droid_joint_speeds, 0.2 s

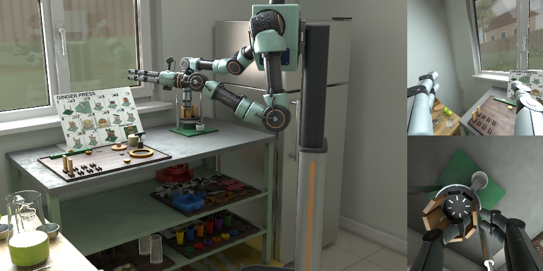R joints 39 31 48 27 -92 -113, 562 -513 147, 0 5 -100, -6 100 5, 15, tips 0 -16 145, 12 16 147, -12 15 147. L joints -14 8 132 -3 -23 91, 549 250 418, 100 -2 8, -1 -98 -18, 126, tips 0 75 145, 12 -74 147, -12 -74 147. Torso joints 897. Base. Camera -87 1911 650, 22 -94 -26, -97 -22 -1

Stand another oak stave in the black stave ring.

[-0.05, 0.03, 0.32, 0.01, -0.26, 0.34, 0.87, 0.000, 0.000, 0.000, 0.000, 0.000, 0.000, 0.000, 0.005, 0.000, 0.00, 0.00, 0.00, 0.00, 0.00, 0.00, 0.00, 0.000, 0.000, 0.000, 0.000, 0.000, 0.000, 0.000, 0.000, 0.000, 0.000, 0.000, 0.000, 0.00]
